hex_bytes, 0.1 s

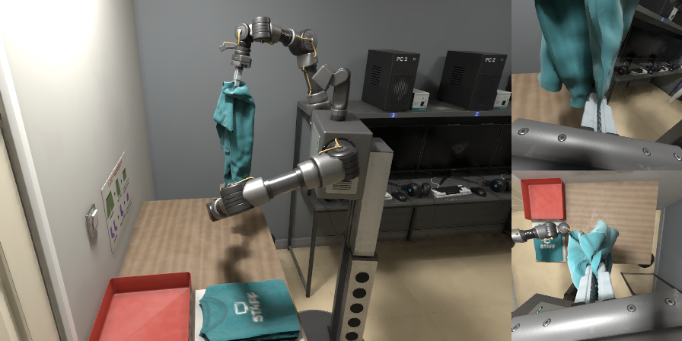R -79 228 1502, -18 98 -9, -37 2 93, 7. L -67 759 1429, 40 24 88, 91 -1 -42, 3. Base. Camera 1025, 1 39 92, 100 -2 0

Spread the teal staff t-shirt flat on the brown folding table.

7BC86981E80080F820F5C81E84071C8307737D1FFF800800800
